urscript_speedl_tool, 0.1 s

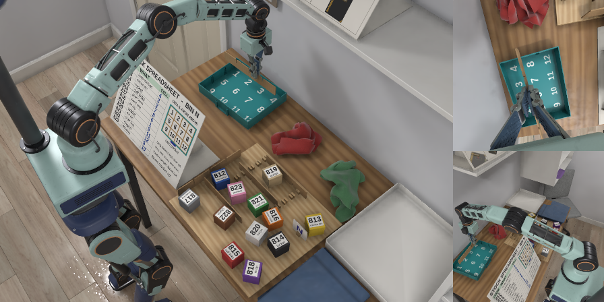R 53 1304 1322, 0 100 0, -73 0 -68, 2. Base. Camera 2251, -3 80 60, 100 4 0

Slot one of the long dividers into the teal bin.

speedl(in_tool([-0.029, -0.018, 0.106, 0.00, 0.00, 0.00]), a=5)
rq_move(254)
set_base([0.000, 0.000, 0.00])
